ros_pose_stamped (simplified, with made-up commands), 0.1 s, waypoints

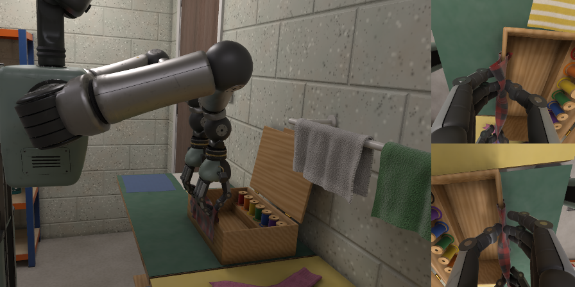R 478 -48 131, 0 0 -100, -100 1 0, 0, tips 0 -9 144, 23 17 147, 0 7 139, -23 16 146. L 480 114 128, 1 -1 -100, 100 1 1, 1, tips 0 8 144, 23 -17 146, 0 -10 140, -23 -17 146. Base. Camera 131 -1006 527, 33 92 -20, 94 -33 6
right_pose: {position: {x: 0.4779, y: -0.0482, z: 0.1312}, orientation: {x: 0.704, y: -0.710, z: 0.001, w: 0.000}}
right_gripper: {position: 0.0000}
right_thumb: {thumb_x: 0.0000, thumb_y: -0.0093, thumb_z: 0.1443}
right_index: {index_x: 0.0230, index_y: 0.0165, index_z: 0.1467}
right_middle: {middle_x: 0.0000, middle_y: 0.0073, middle_z: 0.1387}
right_ring: {ring_x: -0.0230, ring_y: 0.0162, ring_z: 0.1465}
left_pose: {position: {x: 0.4800, y: 0.1136, z: 0.1281}, orientation: {x: 0.704, y: 0.710, z: 0.000, w: 0.006}}
left_gripper: {position: 0.0008}
left_thumb: {thumb_x: 0.0000, thumb_y: 0.0085, thumb_z: 0.1439}
left_index: {index_x: 0.0230, index_y: -0.0167, index_z: 0.1465}
left_middle: {middle_x: 0.0000, middle_y: -0.0100, middle_z: 0.1397}
left_ring: {ring_x: -0.0230, ring_y: -0.0169, ring_z: 0.1465}
base: {forward: 0.0000, left: 0.0000, turn_left: 0.000}

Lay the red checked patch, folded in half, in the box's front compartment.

right_pose: {position: {x: 0.4781, y: -0.0477, z: 0.1344}, orientation: {x: 0.704, y: -0.710, z: 0.001, w: 0.000}}
right_thumb: {thumb_x: 0.0000, thumb_y: -0.0061, thumb_z: 0.1431}
right_index: {index_x: 0.0230, index_y: 0.0166, index_z: 0.1465}
right_middle: {middle_x: 0.0000, middle_y: 0.0023, middle_z: 0.1367}
right_ring: {ring_x: -0.0230, ring_y: 0.0161, ring_z: 0.1465}
left_pose: {position: {x: 0.4800, y: 0.1131, z: 0.1312}, orientation: {x: 0.706, y: 0.708, z: 0.002, w: 0.001}}
left_gripper: {position: 0.0000}
left_thumb: {thumb_x: 0.0000, thumb_y: 0.0072, thumb_z: 0.1438}
left_index: {index_x: 0.0230, index_y: -0.0166, index_z: 0.1465}
left_middle: {middle_x: 0.0000, middle_y: -0.0040, middle_z: 0.1377}
left_ring: {ring_x: -0.0230, ring_y: -0.0183, ring_z: 0.1470}
base: {forward: -0.0001, left: 0.0002, turn_left: 0.000}
